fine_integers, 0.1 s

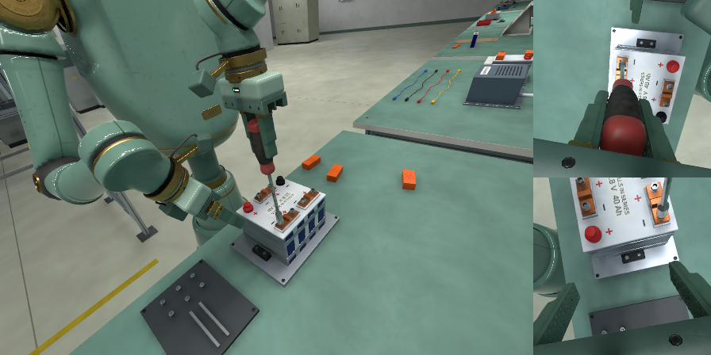R 346 -170 200, 1 50 -86, 100 -1 0, 94. L 403 -81 311, 7 0 -100, -99 14 -7, 29. Base. Camera 680 -335 504, -61 55 -57, 73 66 -15
34591,-16982,19965,-19380,-19135,-5263,9419,40333,-8099,31118,-20251,23348,-666,2950,0,0,0

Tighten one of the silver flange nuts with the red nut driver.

34618,-16990,19953,-19382,-19132,-5258,9419,39984,-8012,31075,-20198,23265,-865,1987,2,4,1
